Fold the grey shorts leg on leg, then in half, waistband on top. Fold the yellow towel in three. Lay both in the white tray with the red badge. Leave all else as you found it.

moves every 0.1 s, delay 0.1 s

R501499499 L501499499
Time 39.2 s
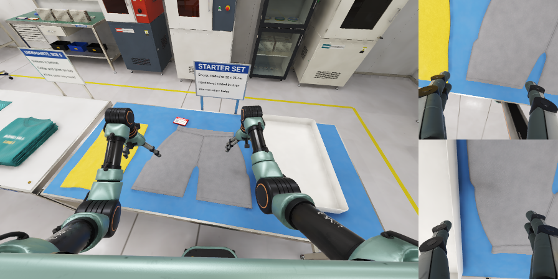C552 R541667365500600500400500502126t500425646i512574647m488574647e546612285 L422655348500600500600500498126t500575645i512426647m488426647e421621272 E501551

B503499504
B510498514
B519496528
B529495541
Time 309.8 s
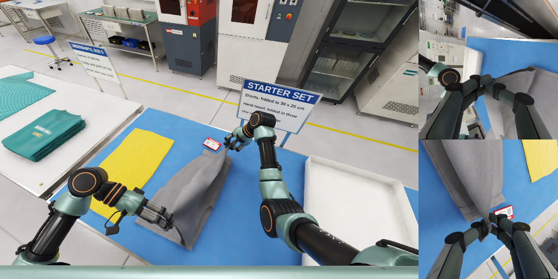C551 R525653364460589520436457564000t500494646i512505647m488505648e550621275 L470626273580551468448585506000t500504642i512498643m488493645e396620221 E500550

R509496496 L517496492498499495500
R509497496500500498500 L515497493498498496500
R508497497500500498500 L514498494498498497500
R507498497500500498500 L512498494499499497500
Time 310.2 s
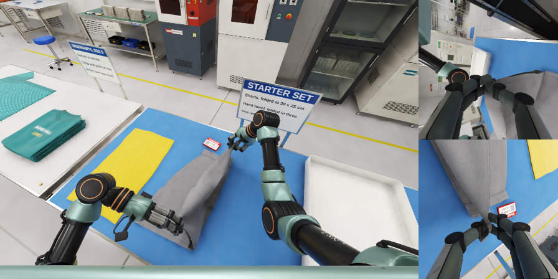C551 R528652363462590520435459564000t500494646i512505647m488505648e551622274 L476625271584545468453588502000t500504642i512498643m488493645e405624218 E500550

R506498497500500498500 L510499495499499498500
R505498497 L508499496499499498500
L504499497
hold
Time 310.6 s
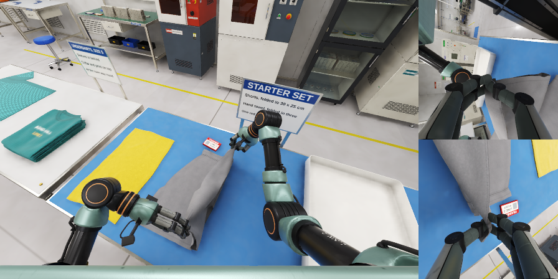C551 R531651362465591520434461564000t500494646i512505647m488505648e552622274 L481625269586541469457590499000t500504642i512498643m488493645e414627214 E500550

hold
hold
hold
hold
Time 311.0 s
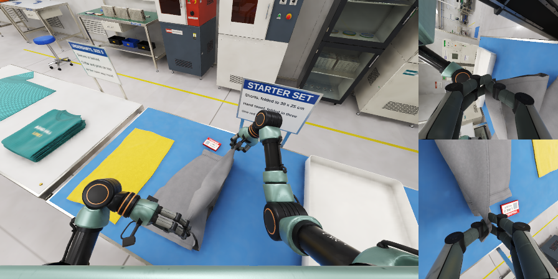C551 R531652362465591520434461564000t500494646i512505647m488505648e552622274 L481624269586541469457590499000t500504642i512498643m488493645e414627214 E500550

L500500498
hold
hold
hold
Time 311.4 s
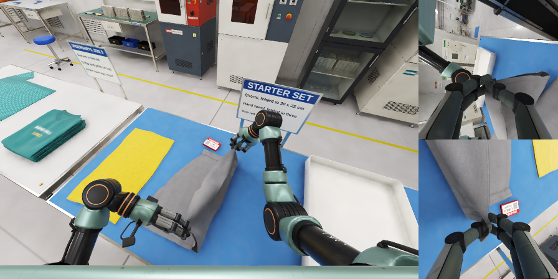C551 R531652362465591520434461564000t500494646i512505647m488505648e552622274 L481625269586541469457590499000t500504642i512498643m488493645e413627214 E500550

hold
hold
hold
hold
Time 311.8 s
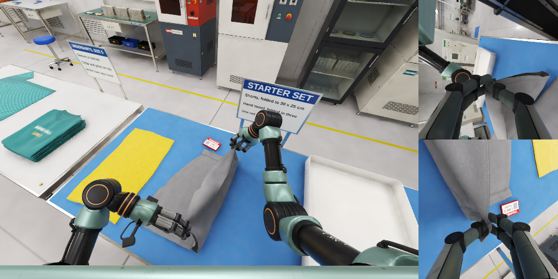C551 R531652362465591520434461564000t500494646i512505647m488505648e552622274 L481625269586541469457590499000t500504642i512498643m488493645e413627214 E500550

hold
hold
hold
hold
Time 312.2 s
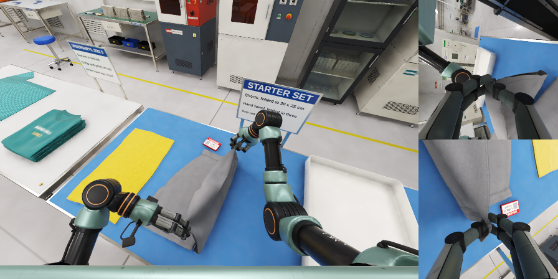C551 R531652362465591520434461564000t500494646i512505647m488505648e552622274 L481625269586541469457590499000t500504642i512498643m488493645e413627214 E500550

hold
hold
hold
hold
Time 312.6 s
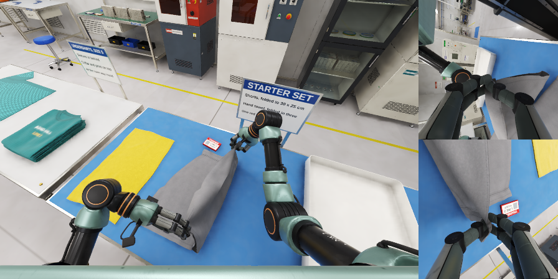C551 R531652362465591520434461564000t500494646i512505647m488505648e552622274 L481625269586541469457590499000t500504642i512498643m488493645e413627214 E500550

hold
hold
hold
hold
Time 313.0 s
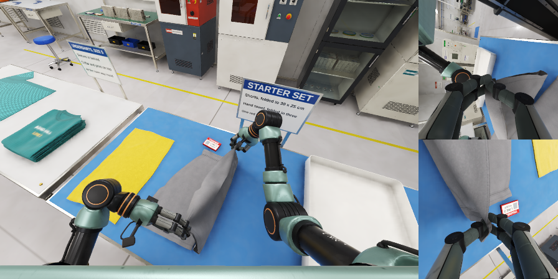C551 R531652362465591520434461564000t500494646i512505647m488505648e552622274 L481625269586541469457590499000t500504642i512498643m488493645e413627214 E500550

hold
hold
hold
hold
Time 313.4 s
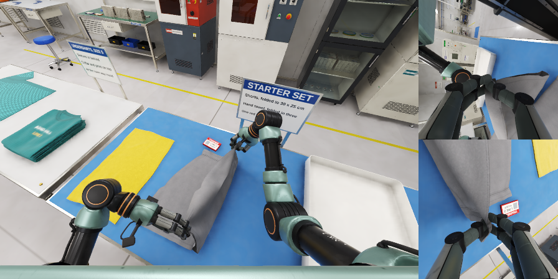C551 R531652362465591520434461564000t500494646i512505647m488505648e552622274 L481625269586541469457590499000t500504642i512498643m488493645e413627214 E500550

hold
hold
hold
R500499499 L499499500
R499499500501501500500 L497500500
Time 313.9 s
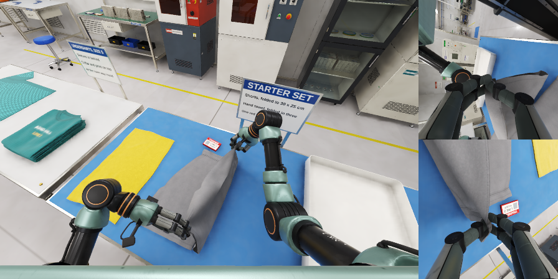C551 R531652362465591520434461564000t500494646i512505647m488505648e552622274 L481625269586541469457590499000t500504642i512498643m488493645e413627214 E500550

R499500500 L496500501
R499500500 L495500501
R498500500 L495501501501500500500
R498500501 L494502501
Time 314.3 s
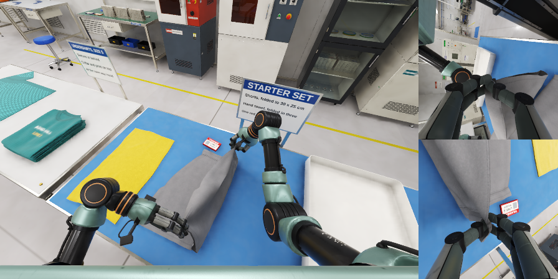C551 R530652362465591521435460565000t500494646i512505647m488505648e551622274 L479625270586541469457590499000t500504642i512498643m488493645e409626215 E500550

R497501501 L494502501
R497502501 L493503502501500500500
R496503501500499500500 L493506502502500501500
R496504502500498500500 L492508502502500503500
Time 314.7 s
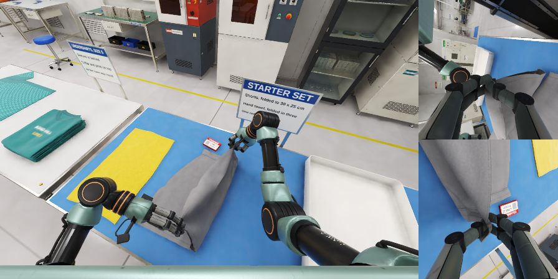C551 R528653363465591521435460564000t500494646i512505647m488505648e550622274 L476627271585542469456590501000t500504642i512498643m488493645e402623216 E500550

R495505502500498500500 L492510502503501505500
R495506502499498501500 L491511502503501506500
R494506502499498501500 L491512502503501506500
R494506503499498500500 L490512503504501506500
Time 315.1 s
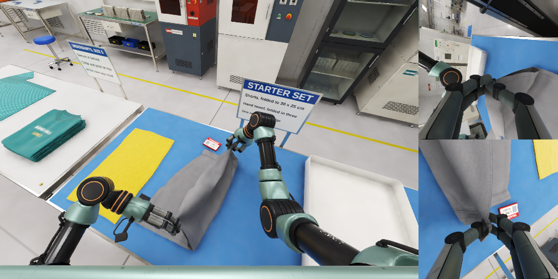C551 R526656364463591519433460563000t500494646i512505647m488505648e549621275 L472632272582549470450587504000t500504642i512498643m488493645e400621216 E500550

R493507503 L489512503504502506500
R493508503500499500500 L488512504504502506500
R492508502499498501500 L488512504504502506500
R492507502 L487513504504502507500
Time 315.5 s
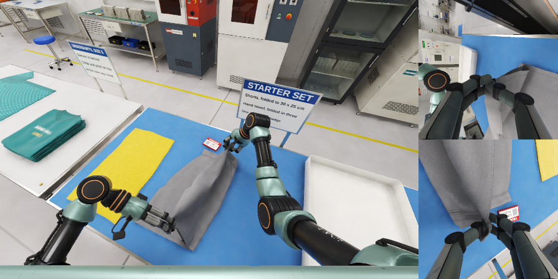C551 R523660366463591516431461562000t500494646i512505647m488505648e548619278 L466638275576558471442581512000t500504642i512498643m488493645e397620218 E500550

R492508503 L487514503505502508500
R492508503499499500500 L486514504505502508500
R491508503 L486514504505502508500
R491508503499499501500 L486515504505502508500
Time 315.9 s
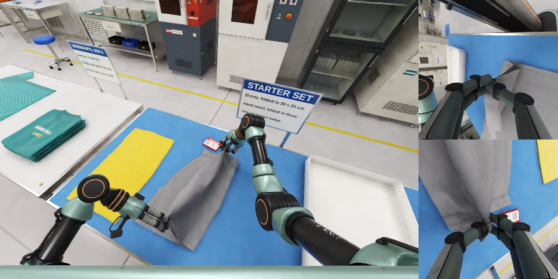C551 R519664368462592514431462561000t500494646i512505647m488505648e546617280 L460645277568568473434573519000t500504642i512498643m488493645e395619218 E500550

R491508503 L486515504505502509500
R492506503500498501500 L486514504505501509500
R492506503500498501500 L486514505505502510500
R492506502500499502500 L486515505505502510500
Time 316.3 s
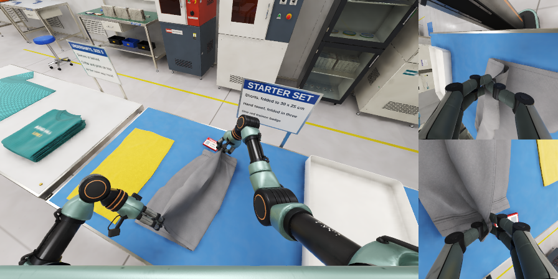C551 R515668369461591512430462560000t500494646i512505647m488505648e545615283 L453652279557579477426562526000t500504642i512498643m488493645e395619218 E500550

R492506502500499502500 L487514505505502510500
R493506502500499502500 L487514504505502510500
R493505502500499501500 L487514504505502510500
R493504502500499501500 L487514504505501510500
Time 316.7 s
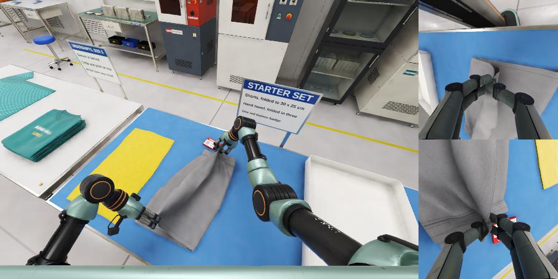C551 R511671371458590511430460559000t500494646i512505647m488505648e544613285 L447659282545587481419548532000t500504642i512498643m488493645e398621218 E500550

R492504502500499501500 L487514504505501510500
R493505501499499501500 L488513504505502509500
R494505501 L489512503504502509500
R494504501500500501500 L490511503504502509500
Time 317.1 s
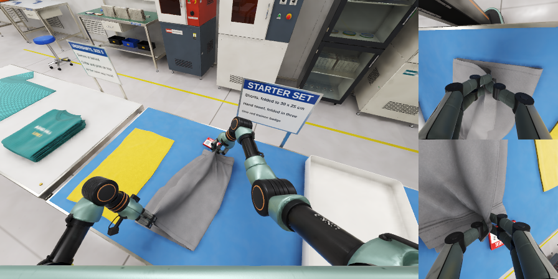C551 R508673372457590510430460559000t500494646i512505647m488505648e543610287 L441666284532594486414535537000t500503642i512498643m488493645e403623216 E500550

R494504501500500501500 L491511503504502508500
R495504501 L491510503504501508500
R496504501 L491510503504501507500
R496504500 L492509502503501507500
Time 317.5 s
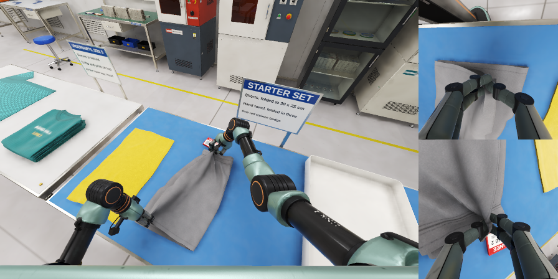C551 R505676373456589510430459559000t500494646i512505647m488505648e542608289 L437671286521597491411523541000t500503642i512498643m488493645e407625214 E500550

R496503500500500500500 L493509502503501507500
R497502499 L493508502503501506500
R497502499499500500500 L494507502503501506500
R497502500 L494506501503501506500
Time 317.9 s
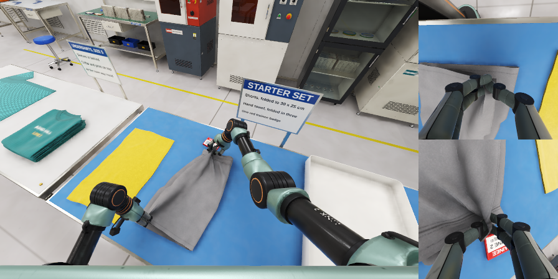C551 R503678373456590509430460559000t500494646i512505647m488505648e542606291 L433675288512599495410513543000t500503642i512498643m488493645e412626213 E500550

R498501500 L495505501502501505500
R498501499 L496504501502501504500
L498502500
hold
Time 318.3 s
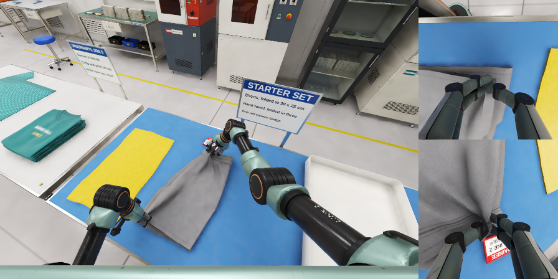C551 R502678373456590509430460559000t500494646i512505647m488505648e541604292 L431677288506600498411507544000t500503642i512498643m488493645e415627211 E500550

hold
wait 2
R500500499 L500501499
R500501500500499500500 L500503498500501501500
R499502500 L500505496501501502500
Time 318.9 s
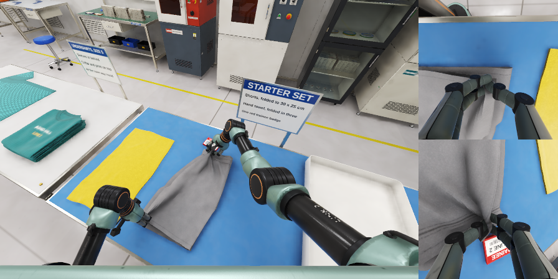C551 R502679373456590509430460559000t500494646i512505647m488505648e541604293 L431677288506600498411507544000t500503642i512498643m488493645e415627211 E500550

R499502501501499499500 L500506496501501502500
R499503500 L500507496501501502500
R498502501501499499500 L500507496501501502500
R498503501500498499500 L500507496501501502500
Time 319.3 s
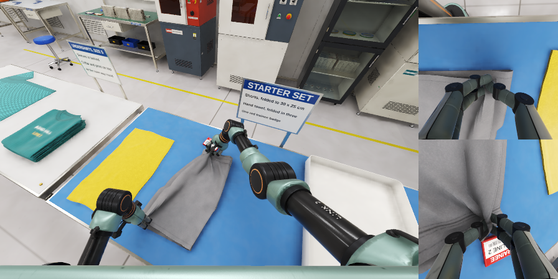C551 R501681374457590509429461558000t500494646i512505647m488505648e541600296 L431681287503600499411503546000t500503642i512498643m488493645e419627208 E500550

R499502501 L500507496501501502500
R501500499500500499500 L500506497501501502500
R501500498 L500504497
hold
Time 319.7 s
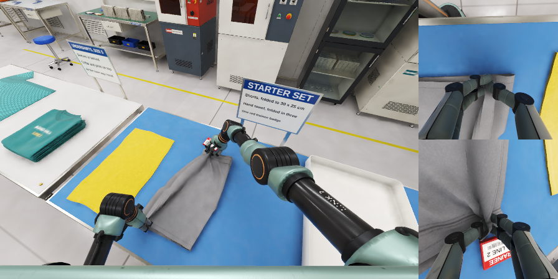C551 R500682375458591508427462557000t500494646i512505647m488505648e541592301 L431684286501600500412501547000t500503642i512498643m488493645e422627206 E500550

hold
hold
hold
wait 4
L500501499499501498500
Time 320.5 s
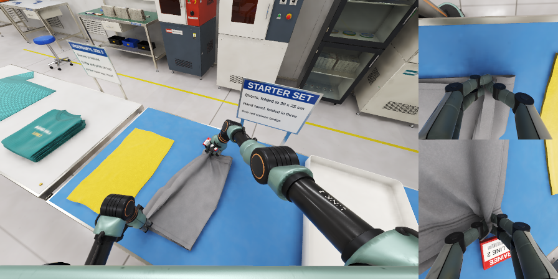C551 R500682375459591508427462557000t500494646i512505647m488505648e541592301 L430684286501600500412500547000t500503642i512498643m488493645e422627206 E500550

R500498498501499500500t500524486m500480490 L500502499498501496500i500509496
R498497499t500517490i500487493m500486492e499508495 L499501500t500491495i500505498m500511495
R496495500502500500500t500507496i500495497m500495496e498513491 L498500500t500502500i500496501m500501499
R496496500502501501500t500493499i500507500m500507499e497513491 L498499500t500509503i500490503m500495501
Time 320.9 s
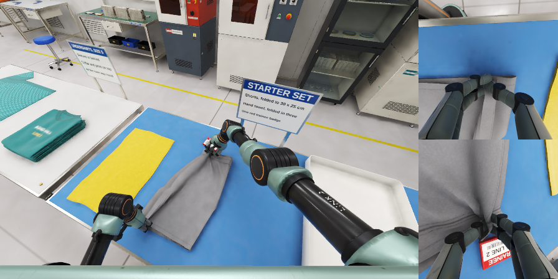C551 R500681375459591509427461556000t500494646i512505647m488505648e541595299 L430684286504600498412504548000t500504642i512498644m488493646e418626208 E500550

R498496500502501501500t500497500i500503500m500502499e498509494 L498499500t500511504i500490503m500493501
R498497500502500500500t500489500i500510500m500510500 L498500500t500513504i500489503m500492501
R497498501503500500500t500494500i500506500m500505500 L498500500t500508501i500493501m500493500
R497498501t500491500i500510500m500509500 L498499500t500505500i500494500m500495500
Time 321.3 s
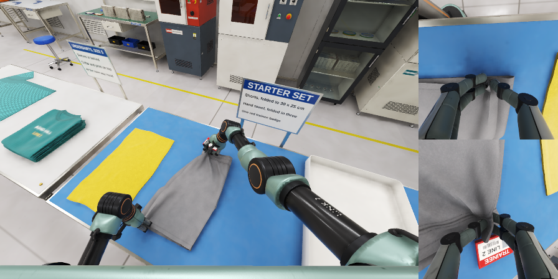C551 R498680376458590512427459555008t500487646i512512647m488512647e540599297 L429685286504600498412505548012t500515646i512487647m488486647e416626208 E500550

R497497500502501501500t500497500i500503500m500503500 L498498500
R497497500503501501500t500494500i500506500m500506500 L498499500t500503500i500496500m500497500
R497498500i500503500 L498499500t500504500i500496500m500496500
R496497501502500500500t500494500i500506500m500506500 L498499500t500504500i500496500m500496500
